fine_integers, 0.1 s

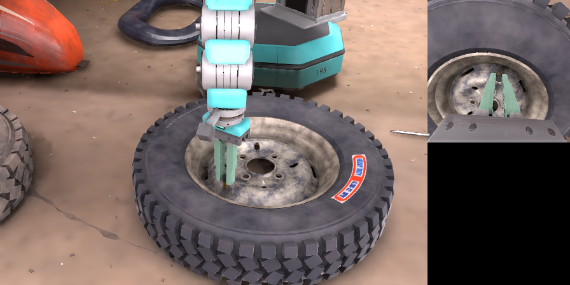R 582 503 121, -1 0 -100, 35 -94 0, 13. Camera 1047 1081 714, -50 -66 -57, -80 60 1
58168,50294,12116,-30872,-5613,77,1261

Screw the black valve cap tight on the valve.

58201,50280,12174,-30872,-5617,77,961
